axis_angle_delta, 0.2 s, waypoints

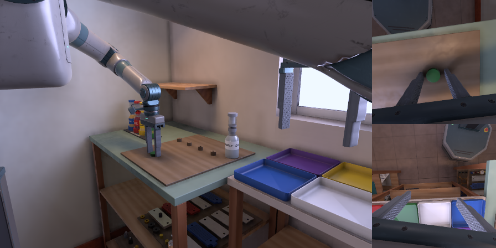R 541 -325 252, 0 0 -100, 0 100 0, 128. L 415 324 25, 0 1 -100, -21 98 1, 59. Base. Camera 133 -619 374, 41 88 -23, 90 -43 -3

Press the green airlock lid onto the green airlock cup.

right position: 0.0 0.0 0.0; rotation: 0.08 -0.99 -0.07 0.1
left position: 0.0 0.0 0.0; rotation: -0.27 -0.93 -0.24 0.1
base: 0.0 0.0 0.0
